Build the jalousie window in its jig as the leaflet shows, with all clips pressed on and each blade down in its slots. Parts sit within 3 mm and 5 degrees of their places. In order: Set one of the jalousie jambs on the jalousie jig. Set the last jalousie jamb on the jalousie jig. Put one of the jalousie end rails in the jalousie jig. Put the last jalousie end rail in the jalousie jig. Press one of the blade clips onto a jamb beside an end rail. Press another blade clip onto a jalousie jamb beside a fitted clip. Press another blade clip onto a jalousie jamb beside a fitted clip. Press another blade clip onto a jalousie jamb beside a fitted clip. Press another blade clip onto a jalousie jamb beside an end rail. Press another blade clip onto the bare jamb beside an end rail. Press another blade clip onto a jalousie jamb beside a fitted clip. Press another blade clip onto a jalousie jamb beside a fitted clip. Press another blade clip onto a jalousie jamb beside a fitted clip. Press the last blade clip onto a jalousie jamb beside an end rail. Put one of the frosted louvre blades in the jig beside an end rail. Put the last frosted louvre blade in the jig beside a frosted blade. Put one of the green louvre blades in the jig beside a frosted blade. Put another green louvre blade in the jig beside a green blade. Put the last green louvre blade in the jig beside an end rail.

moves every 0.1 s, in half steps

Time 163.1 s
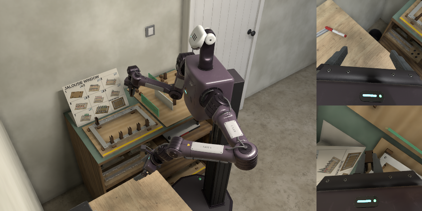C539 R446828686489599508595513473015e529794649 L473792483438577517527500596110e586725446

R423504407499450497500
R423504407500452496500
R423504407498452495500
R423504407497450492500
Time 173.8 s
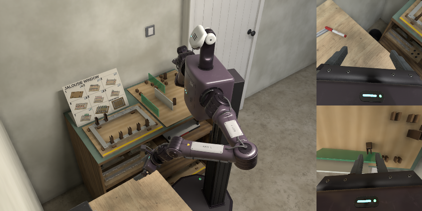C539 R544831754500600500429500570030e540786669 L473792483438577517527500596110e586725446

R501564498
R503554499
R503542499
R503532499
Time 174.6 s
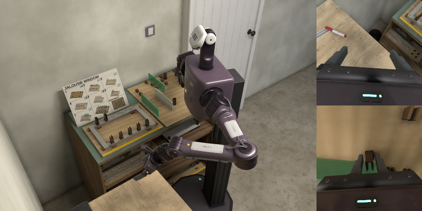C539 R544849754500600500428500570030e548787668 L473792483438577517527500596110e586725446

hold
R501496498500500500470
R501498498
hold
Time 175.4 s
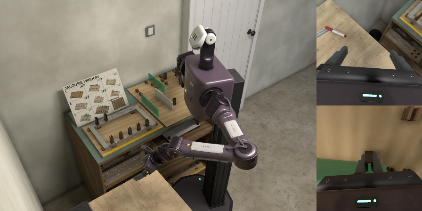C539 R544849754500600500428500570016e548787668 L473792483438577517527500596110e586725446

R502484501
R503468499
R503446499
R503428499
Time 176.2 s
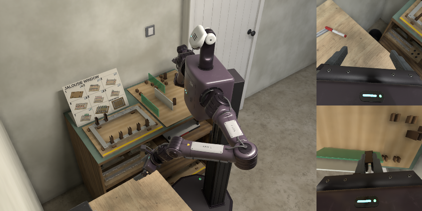C539 R544826754500600500428500570015e538786670 L473792483438577517527500596110e586725446

R502484501
hold
R503498499
R503498499
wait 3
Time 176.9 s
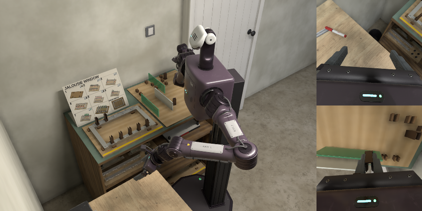C539 R544825754500600500428500570015e537785671 L473792483438577517527500596110e586725446

R500500500
hold
R503498499
hold
hold
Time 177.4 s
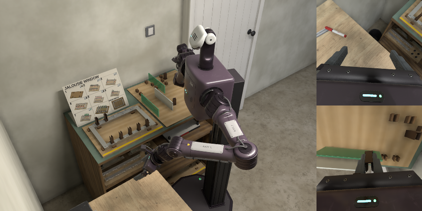C539 R544825754500600500428500570015e537785671 L473792483438577517527500596110e586725446

R483498495508506501500
R459498489516514503500
R433498479525522507500
R411496469530530511500
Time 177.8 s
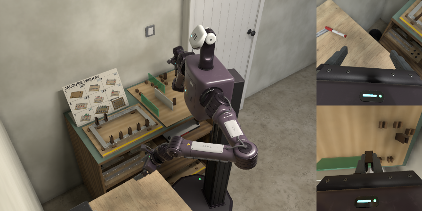C539 R532825751498599515439487578015e534790662 L473791483438577517527500596110e586725446

R396496459524534515500
R392496453512534516500
R392496448504534517500
R394498443496534518500
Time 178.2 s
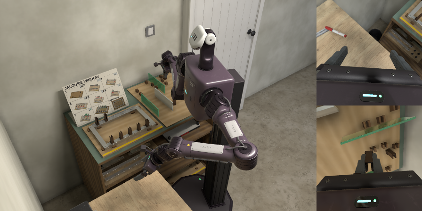C539 R508824740492597525464474589015e532795646 L473792483438577517527500596110e586725446

R396500439495534517500
R397502435493534516500
R401504432491534516500
R402506431491532516500
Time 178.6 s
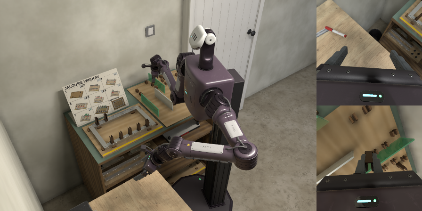C539 R487825727488597523488476596015e531797639 L473792483438577517527500596110e586725446

R405506428491532516500
R407506424489534515500
R410504421488534512500
R414506418488532512500
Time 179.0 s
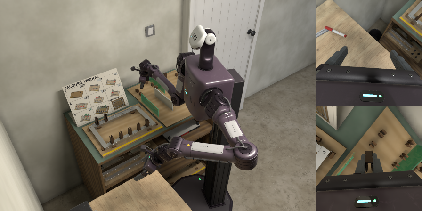C539 R466826710483597520516483597015e533797636 L473792483438577517527500596110e586725446

R414506416488532512500
R416506413486532511500
R419504412486534511500
R419504410486534511500
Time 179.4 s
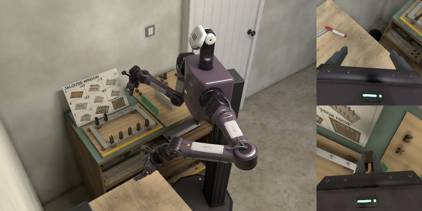C539 R444827688479597515545496589015e532797636 L473792483438577517527500596110e586725446

R423506407485534509500
R427506402483534508500
R432504400482534501500
R439504401481534494500
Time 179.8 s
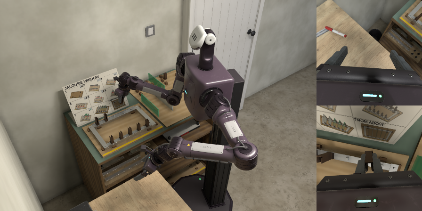C539 R428829666480598508567507574015e525796636 L473792483438577517527500596110e586725446

R446506404482532481500
R456506411483530473500
R470502434489524475500
R483498460495514482500
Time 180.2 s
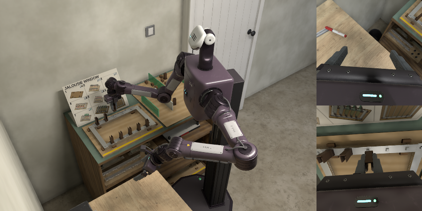C539 R418830649499600501581500558015e509790636 L473792483438577518527500596110e586725446

R495498482497506492500
hold
R504498502
hold
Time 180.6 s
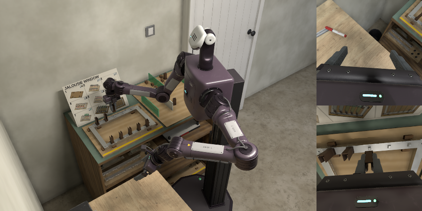C539 R418830648501600500582499557015e506789635 L473792483438577517527500596110e587726446

R502504501
R501522503
R504540506
R505540504
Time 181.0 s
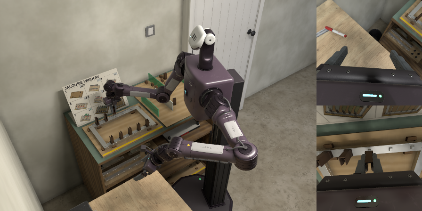C539 R418835648501600500582499557015e507789635 L473792483438577518527500596110e586726446

R504532502
R502522501
R502516501
R501514503
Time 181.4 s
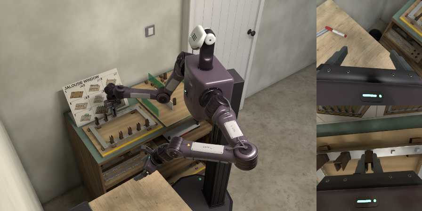C539 R418841648501600500582499557015e507790634 L473792483438577518527500596110e587726446

R501514503
R502514501
R502512501
hold
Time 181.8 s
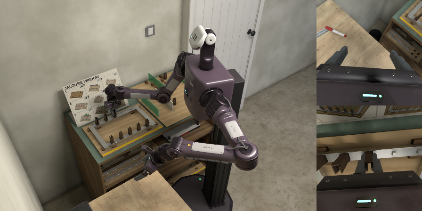C539 R418843648500600500582500557015e507789634 L474791483438576518527500596110e586725446

hold
hold
hold
R502508501
R502504501
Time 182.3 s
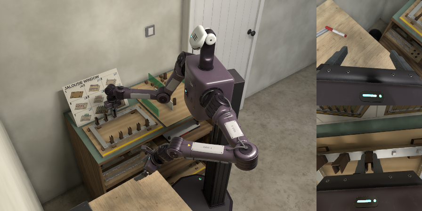C539 R418843648500600500582500557015e507789634 L474792483438576518527500596110e586725446

R502502501
R502500501
R502498501
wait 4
R502500501
R502504501500500500515
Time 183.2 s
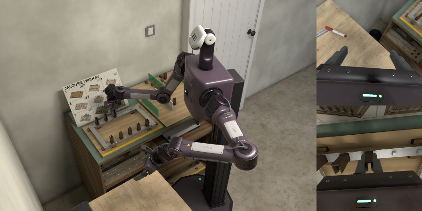C539 R418843648500600500582500557015e507790634 L473792483438577517527500596110e586726446

hold
hold
hold
hold
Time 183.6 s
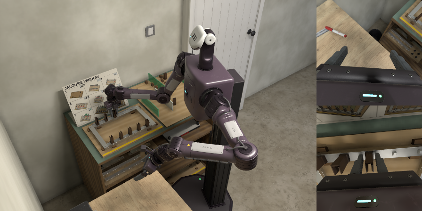C539 R418844648500600500582499557030e507790634 L473792483438577518527500596110e586725446

hold
hold
hold
hold
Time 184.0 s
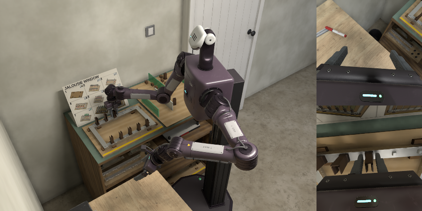C539 R418844648500600500582499557030e507790634 L473792483438577518527500596110e587726446

hold
hold
R501498503
R503498503
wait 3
